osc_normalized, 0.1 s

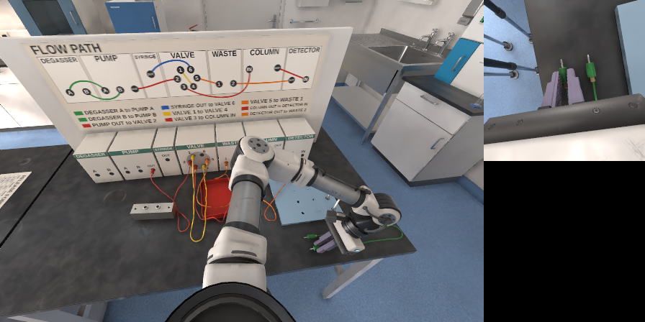R 474 -296 27, 0 50 -87, 100 0 0, 11. Base. Head -8 44. Camera 251 -11 659, 71 -10 -69, -14 -99 0

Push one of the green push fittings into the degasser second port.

[-0.001, -0.001, 0.068, 0.000, 0.000, 0.000, 1.00, 0.000, 0.000, 0.000, 0.000, 0.000]
